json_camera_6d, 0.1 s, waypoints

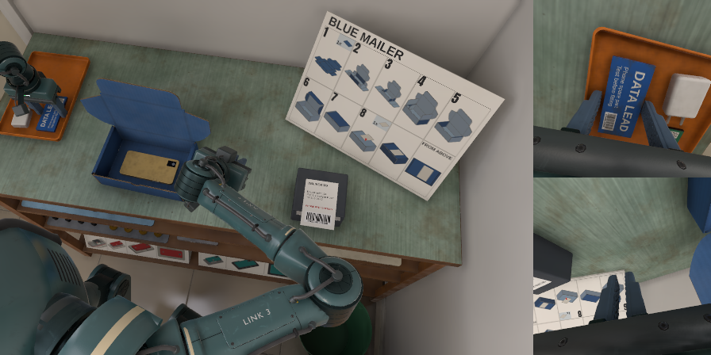R -64 -36 948, 30 -21 93, -88 -43 19, 10. L -575 -178 1125, -1 40 92, -99 -12 4, 55. Base. Camera 984, 1 -40 -92
{"right": {"position": [-0.064, -0.036, 0.948], "rotation": [-0.363, 0.877, 0.314, -0.880, -0.433, 0.192], "gripper": 0.010}, "left": {"position": [-0.575, -0.178, 1.125], "rotation": [-0.129, 0.908, -0.398, -0.992, -0.121, 0.044], "gripper": 0.055}, "base": [0.000, 0.000, 0.000]}

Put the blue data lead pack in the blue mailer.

{"right": {"position": [-0.064, -0.036, 0.948], "rotation": [-0.356, 0.881, 0.311, -0.884, -0.425, 0.193], "gripper": 0.010}, "left": {"position": [-0.575, -0.178, 1.125], "rotation": [-0.126, 0.908, -0.400, -0.992, -0.118, 0.045], "gripper": 0.052}, "base": [0.000, 0.000, 0.000]}
